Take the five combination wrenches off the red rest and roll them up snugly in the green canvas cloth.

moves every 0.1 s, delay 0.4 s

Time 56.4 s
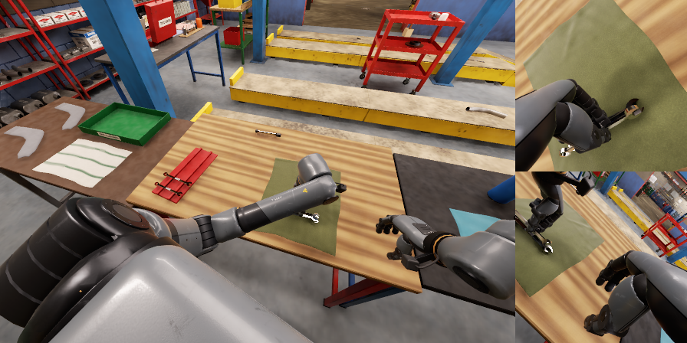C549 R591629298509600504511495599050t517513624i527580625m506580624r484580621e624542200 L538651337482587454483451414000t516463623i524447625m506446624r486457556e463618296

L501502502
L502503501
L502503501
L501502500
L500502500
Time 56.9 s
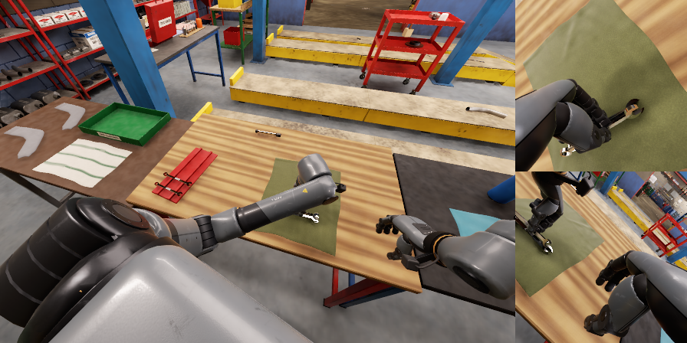C549 R591629298509600504511495599050t517513624i527580625m506580624r484580621e624542200 L538651338483587454483452414000t517463623i524447625m506445625r486457556e462618296

L500502500
hold
hold
Lt502491497i499506498
L500499500t501497499i500502499m500501499
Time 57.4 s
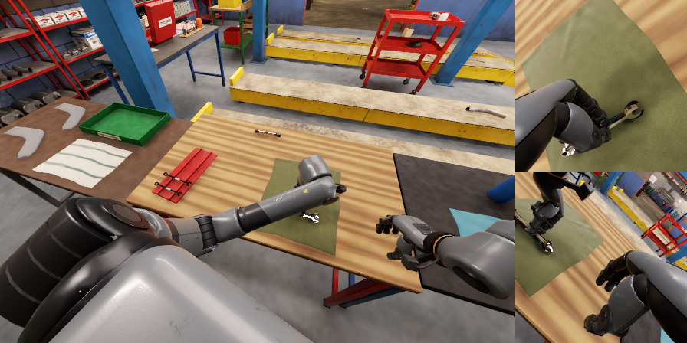C549 R591629298509600504511495599050t517513624i527580625m506580624r484580621e623542200 L539653338482587454483451414000t517463623i524447625m506445625r486457556e463618296

L500499501t500501500i500499500m500499500
L500498501t500501500i500499500m500498500
Lt500502500i500498500m500498500
L501498501t500502500i500498500m500498500
Lt500505500i501493500m500495500r500501502
L500500500t500510500i501487500m500489500r500501505
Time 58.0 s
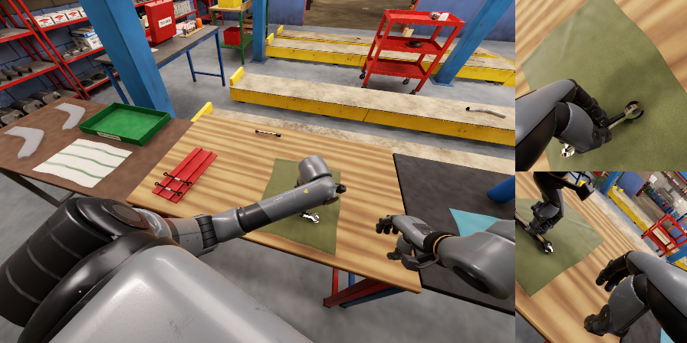C549 R591629298509600504511495599050t517513624i527580625m506580624r484580621e623542200 L539653338483587454483452414002t517464623i524446625m506445624r486457556e463618296

Lt500510500i501487499m500489500r500502506
Lt500506500r500502506
Lr500501505
hold
Lr500500502
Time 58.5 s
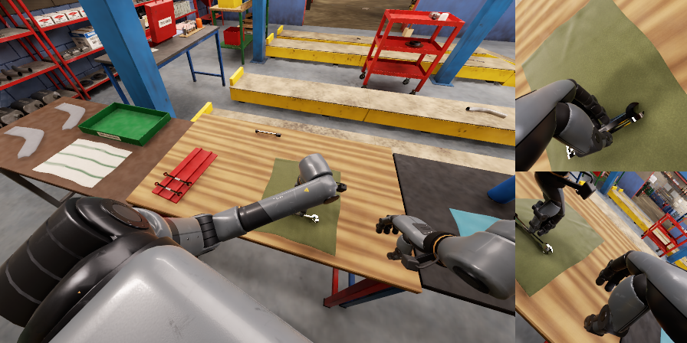C549 R591629298509600504511495599050t517513624i527580625m506580624r484580621e623542200 L539652339483587454483452414016t517470624i525438625m506438625r487458559e463617296

hold
L500498500
L501491501e500498505
L500484503502501499500
L496476505504502499500
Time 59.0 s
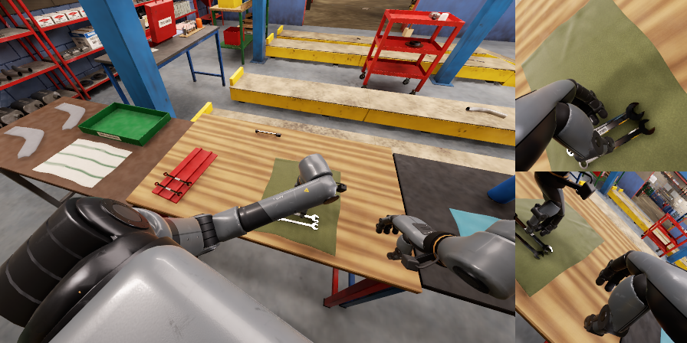C549 R591629298509600504511495599050t517513624i527580625m506580624r484580621e623542200 L539652339483587454483452414030t516476623i526430624m506430625r487460566e463617296

L488473508505503499500
L474479511507504498500
L462488513508505497500
L456493514507505497500
L455497514506504497500
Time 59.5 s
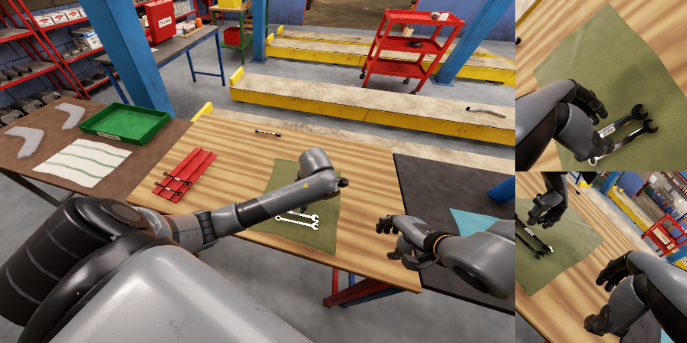C549 R591629298508600504511495599050t517513624i527580625m506580624r484580621e623542200 L538644340483589458480455413030t516476624i526430624m506430625r487460566e462616298

L455498513505504498500
L455499512505503499500e457494488
L455500511505502498500
L455500511504502498500
L454500511504503498500
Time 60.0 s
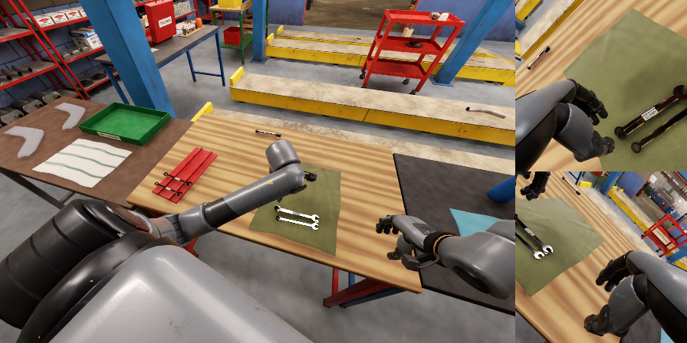C549 R591629298508600504511495599050t517513624i527580625m506580624r484580621e624542199 L517638348485595472471469410030t516476624i526430624m506430625r487460566e444617296

L454500512504503498500
L456501513504502499500
L456500514504502499500
L455500513503502498500
L454500512503502498500
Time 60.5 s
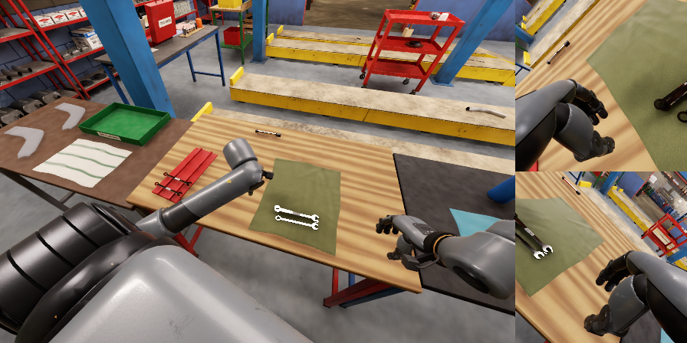C549 R591629298508600504511495599050t517513624i527580625m506580624r484580621e624542200 L493638354488597481465478409030t516476624i526430624m506430625r487460566e422613287

L454500511504502498500
L454501511504501499500
L455501513503501499500
L456501514503502498500
L456502513504502498500
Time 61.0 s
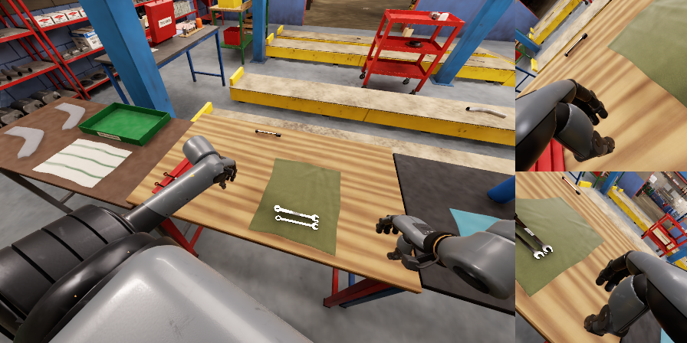C549 R591629298508600504511495599050t517513624i527580625m506580624r484580621e624542200 L468638362490599488460485409030t516476624i526430624m506430625r487460566e407606275

L455503511504502498500
L454503511504502499500
L454503512504501499500
L455504513503501498500
L458507512503502498500
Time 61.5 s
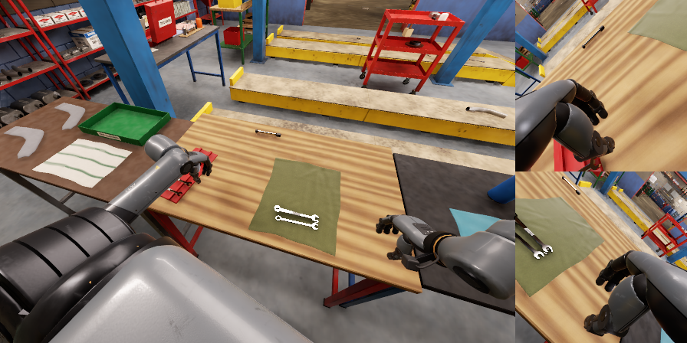C549 R591629298508600504511495599050t517513624i527580625m506580624r484580621e623542199 L444638369494600495457493410030t516476624i526430624m506430625r487460566e400600266

L465512511
L474516509502501500500
L485516507
L493514503
L498508501
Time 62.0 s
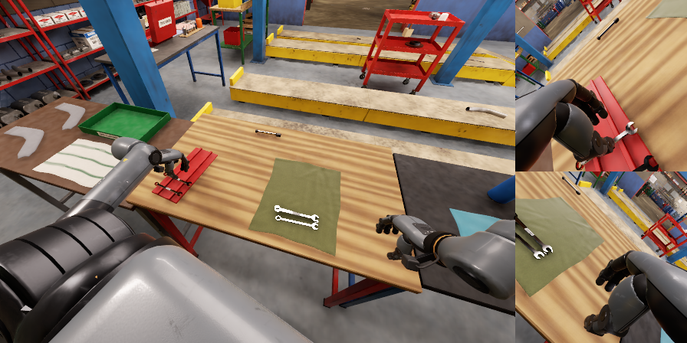C549 R591629298508600504511495599050t517513624i527580625m506580624r484580621e624542200 L420641375497600501454500411030t516476624i526430624m506430625r487460566e396596263

hold
hold
hold
L500501500
L500502500
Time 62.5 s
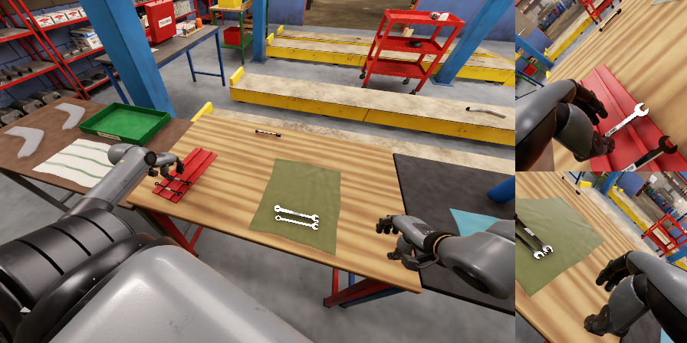C549 R591629298509600504511495599050t517513624i527580625m506580624r484580621e624542200 L414648378497600502453501412030t516476624i526430624m506430625r487460566e397597265

L500504500
L500505500
L500506500
L500506500
L500506500
L500505500
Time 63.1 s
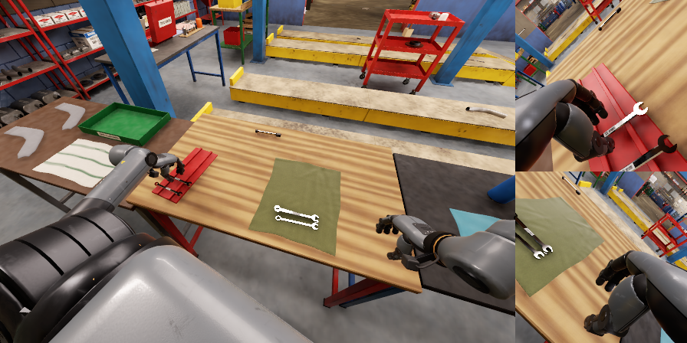C549 R591629298509600504511495599050t517513624i527580625m506580624r484580621e624542200 L414649378497600502453501412030t516476624i526430624m506430625r487460566e397597265

L500505500500499499500
L500504500
L501503500
hold
hold
